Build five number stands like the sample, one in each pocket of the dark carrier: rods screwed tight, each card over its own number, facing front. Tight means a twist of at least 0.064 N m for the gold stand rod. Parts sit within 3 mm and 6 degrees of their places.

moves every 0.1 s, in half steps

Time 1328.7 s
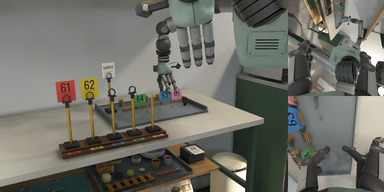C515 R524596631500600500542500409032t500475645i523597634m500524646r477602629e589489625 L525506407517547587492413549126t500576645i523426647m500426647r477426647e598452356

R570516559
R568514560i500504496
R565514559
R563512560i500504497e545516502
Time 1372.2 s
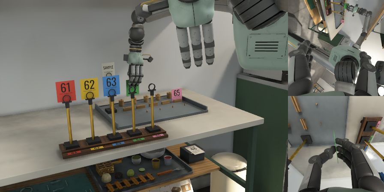C515 R483578604488599488548495412000t500493645i523506647m500507646r477508646e562484615 L525506407517547587492413549126t500576645i523426647m500426647r477426647e599453356

R494456433
R496450432498498501500
R499448433
R500446435499498498500e483470486
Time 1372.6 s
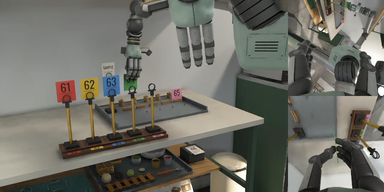C515 R482567589488598487549494413000t500493645i523506647m500507646r477508646e561480614 L525506407517547587492413549126t500576645i523426647m500426647r477426647e599453356

R500448435499498498500
R499450433497498499500e483464481
R501452432e484460479
R501450434
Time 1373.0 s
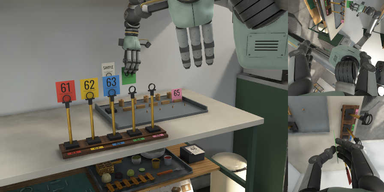C515 R481557575489598486549493413000t500493645i523506647m500507646r477508646e557472610 L525506407517547587492413549126t500576645i523426647m500426647r477426647e598453356

R506456434
R509466435499498498500e484472479
R513480440e487468480
R514490443
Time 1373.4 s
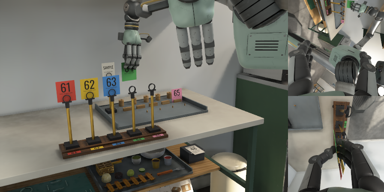C515 R483551561490599486550493414000t500493645i523506647m500507646r477508646e554466606 L525506407517547587492413549126t500576645i523426647m500426647r477426647e598452356

R518498453498500501500
R517502460
R515502469
R511500475r500494497
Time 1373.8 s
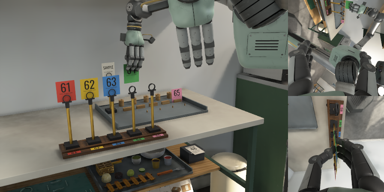C515 R486551552490598486550493414000t500493645i523506647m500507646r477508646e552466605 L525506407517547587492413549126t500576645i523426647m500426647r477426647e598452356

R506500484e494494492
R505502491
R505500496
R504500498
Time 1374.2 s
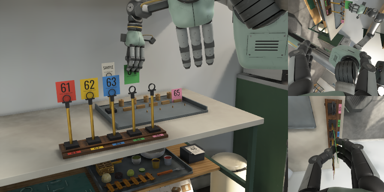C515 R486551550490598485550493414000t500493645i523506647m500507646r477508646e552465604 L525506407517547587492413549126t500576645i523426647m500426647r477426647e598452356

hold
R503500503
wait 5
R504498505
hold
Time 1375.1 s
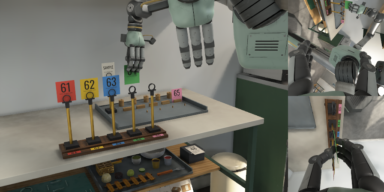C515 R486552550490598485550492414000t500493645i523506647m500507646r477508646e552465604 L525506407517547587492413549126t500576645i523426647m500426647r477426647e598452356

hold
hold
R501502502
R502504504
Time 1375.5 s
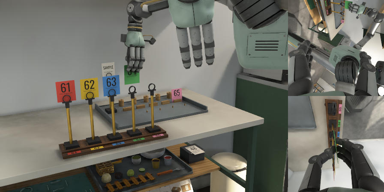C515 R486552551490598485550492414000t500493645i523506647m500507646r477508646e552465604 L525506407517547587492413549126t500576645i523426647m500426647r477426647e598452356

R500506504502502499500
R500506504
R502504504499502498500
R502502504
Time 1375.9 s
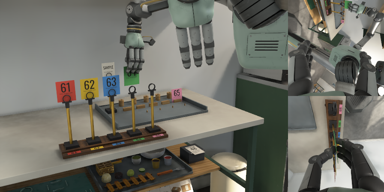C515 R485553551491599486549492413000t500493645i523506647m500507646r477508646e551466603 L525506407517547587492413549126t500576645i523426647m500426647r477426647e598452356

hold
hold
R504500500
hold
hold
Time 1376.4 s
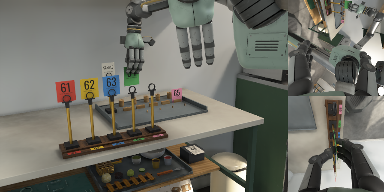C515 R486553551491599486549492413000t500493645i523506647m500507646r477508646e551466603 L525506407517547587492413549126t500576645i523426647m500426647r477426647e598452356

hold
R503500503
R505502502
R504504500
R504506500
R503510501
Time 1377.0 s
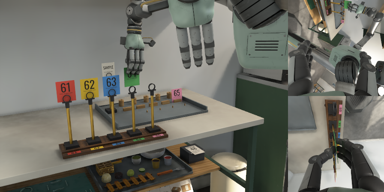C515 R486555551491599486549492413000t500493645i523506647m500507646r477508646e551467604 L525506407517547587492413549126t500576645i523426647m500426647r477426647e598452356

R503512503
R503512501
R503512501
R503512501
